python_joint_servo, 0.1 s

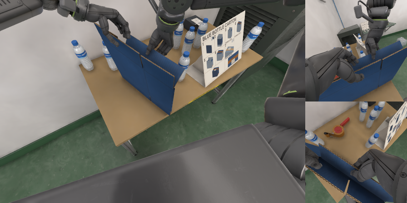R joints 126 46 -116 117 100 -69 133, 477 -120 339, -3 63 -77, 47 -67 -57, 0, tips 13 30 103, 17 40 105, 3 40 103, -10 39 102, -23 40 91. L joints 106 29 -98 85 136 -49 -11, 517 -35 381, -31 -32 -90, -48 87 -14, 34, tips 12 -16 104, 17 -63 105, 3 -62 105, -10 -63 102, -23 -65 92. Torso joints 719. Base. Head -17 60. Camera 118 -21 632, 48 -15 -87, -29 -96 0
right.servo_j([2.196, 0.810, -2.024, 2.036, 1.749, -1.205, 2.315])
right.gripper.move(0.000)
right.move_thumb(0.013, 0.030, 0.103)
right.move_index(0.017, 0.040, 0.105)
right.move_middle(0.003, 0.040, 0.103)
right.move_ring(-0.010, 0.039, 0.102)
right.move_little(-0.023, 0.040, 0.091)
left.servo_j([1.841, 0.508, -1.708, 1.491, 2.373, -0.859, -0.192])
left.gripper.move(0.034)
left.move_thumb(0.012, -0.016, 0.104)
left.move_index(0.017, -0.063, 0.105)
left.move_middle(0.003, -0.062, 0.105)
left.move_ring(-0.010, -0.063, 0.102)
left.move_little(-0.023, -0.065, 0.092)
torso.move(0.719)
base.move(0.000, 0.000, 0.000)
head.move(-0.297, 1.045)

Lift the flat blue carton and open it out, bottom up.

right.servo_j([2.194, 0.811, -2.025, 2.038, 1.747, -1.202, 2.317])
right.move_thumb(0.016, 0.059, 0.088)
right.move_index(0.015, 0.019, 0.092)
right.move_middle(0.004, 0.035, 0.100)
right.move_ring(-0.010, 0.037, 0.100)
left.servo_j([1.800, 0.492, -1.727, 1.480, 2.361, -0.836, -0.222])
left.move_thumb(0.012, -0.017, 0.104)
left.move_index(0.017, -0.062, 0.105)
head.move(-0.295, 1.045)
